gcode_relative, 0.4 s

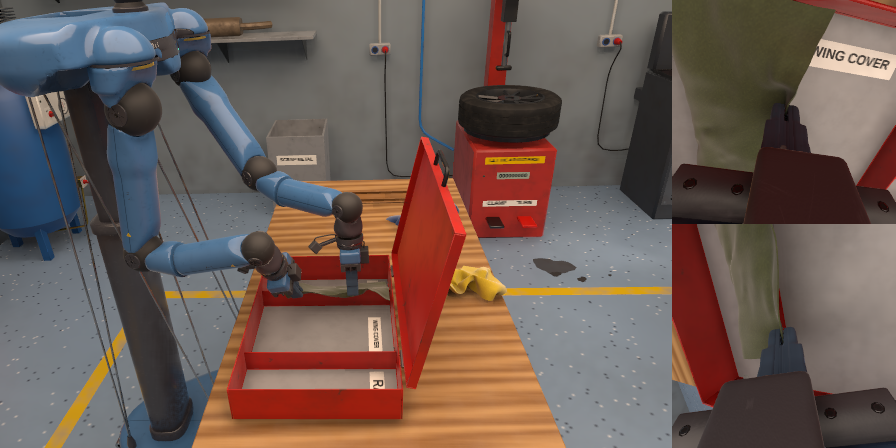R 384 -184 80, 27 45 -85, 0 -88 -47, 2. L 529 -180 82, 3 -11 -99, 0 -99 11, 2. Base. Camera 547 -1281 834, -4 89 -45, 100 3 -4

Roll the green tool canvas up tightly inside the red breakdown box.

T1 G91 G1 X0.0 Y0.0 Z0.0 A0.0 B0.0 C0.0 S14.7
T2 G91 G1 X0.0 Y0.0 Z0.0 A0.0 B0.0 C0.0 S13.8
